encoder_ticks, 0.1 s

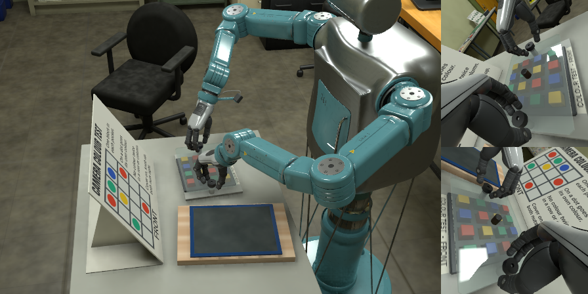R joints 90 51 -100 114 56 -47 39, 493 -156 51, -1 -1 -100, 81 59 -1, 33, tips 15 23 124, 24 71 125, 7 70 125. L joints 86 31 -94 98 69 -46 16, 509 31 52, 0 1 -100, -55 83 1, 33, tips 15 -23 124, 24 -70 125, 6 -70 125. Torso joints 299. Base. Camera 837 1112 1024, -25 -76 -60, -95 30 2
3068,2632,912,3340,2690,1516,2487,33,15,23,124,24,71,125,7,70,125,3028,2397,983,3158,2838,1520,2228,33,15,-23,124,24,-70,125,6,-70,125,299,0,0,2048

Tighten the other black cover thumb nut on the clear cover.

3112,2630,865,3265,2951,1618,2101,33,15,23,124,24,71,125,7,70,125,2997,2385,1010,3221,2629,1404,2558,33,15,-23,124,24,-71,125,6,-70,125,299,0,0,2048
